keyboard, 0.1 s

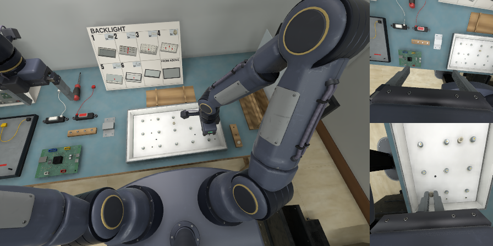R 86 661 314, 0 100 0, -14 0 99, 11. L -396 402 297, 0 100 0, 99 0 15, 110. Base. Head -8 62. Camera 736, 0 88 47, 100 0 0

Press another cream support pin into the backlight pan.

R> a22 r1 s2 x4
